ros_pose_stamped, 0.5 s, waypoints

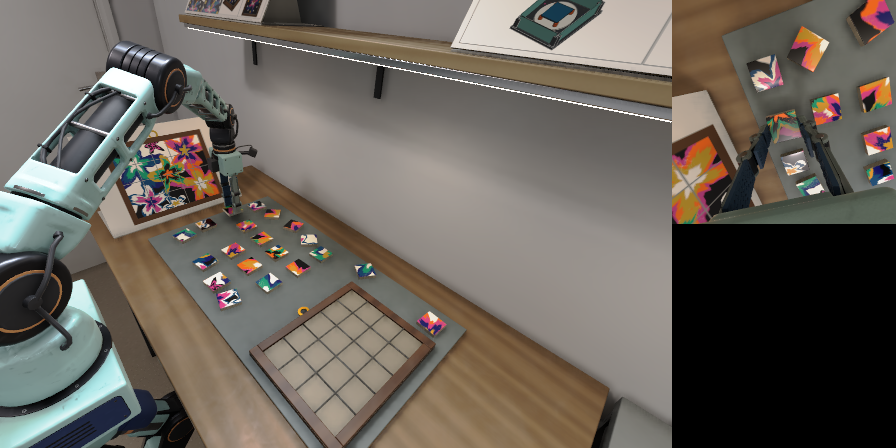R 514 398 60, 0 0 -100, -3 -100 0, 48. Base. Camera 127 -456 598, 59 58 -56, 73 -69 6
pose: {position: {x: 0.5139, y: 0.3981, z: 0.0599}, orientation: {x: -1.000, y: 0.015, z: 0.001, w: 0.002}}
gripper: {position: 0.0477}
base: {forward: 0.0000, left: 0.0000, turn_left: 0.000}

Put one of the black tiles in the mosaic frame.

pose: {position: {x: 0.4941, y: 0.2043, z: 0.0788}, orientation: {x: -0.972, y: -0.233, z: 0.003, w: 0.001}}
gripper: {position: 0.0397}
